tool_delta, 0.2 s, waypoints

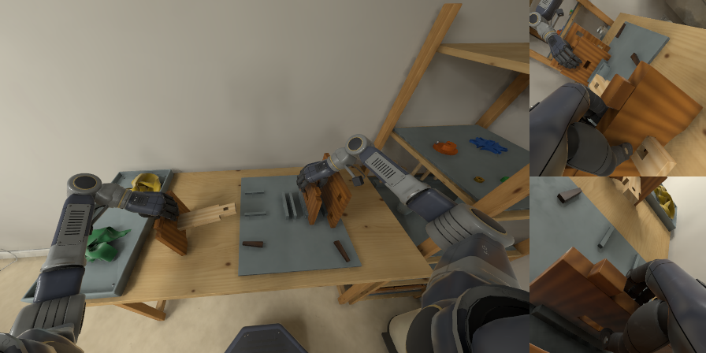R 182 522 471, -1 98 17, -100 0 -7, 37, tips 15 22 124, 21 73 125, 4 74 125, -13 76 122, -27 78 109. L -331 531 343, 24 95 22, -97 23 9, 12, tips 16 -33 124, 19 -61 127, 3 -58 125, -13 -55 121, -27 -54 110. Base. Camera 1494, 0 69 72, 100 0 0

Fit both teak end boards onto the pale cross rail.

R500500500500500500494t499502501i500496500m500496500r500494500l499495500 L500500502500500501489t498471488i501526489m501505498r500501500l500500500 B500500500
